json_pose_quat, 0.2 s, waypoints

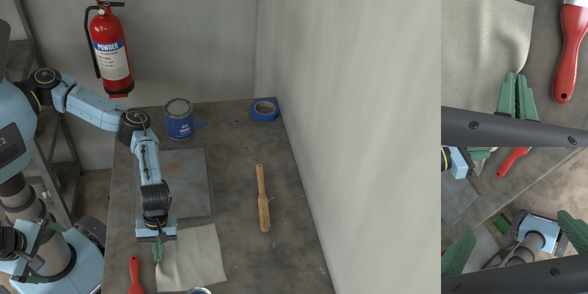R 521 -119 245, 0 46 -89, 34 -84 -43, 110. L 613 112 23, 18 -25 -95, -71 -71 5, 2. Camera 1180 -278 1158, -45 53 -72, 78 63 -1
{"right": {"position": [0.521, -0.119, 0.245], "rotation": [0.231, -0.957, -0.169, -0.039], "gripper": 0.110}, "left": {"position": [0.613, 0.112, 0.023], "rotation": [0.082, 0.914, -0.374, 0.130], "gripper": 0.002}}

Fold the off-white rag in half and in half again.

{"right": {"position": [0.521, -0.120, 0.244]}, "left": {"position": [0.616, 0.113, 0.028], "rotation": [0.109, 0.929, -0.347, 0.066], "gripper": 0.005}}
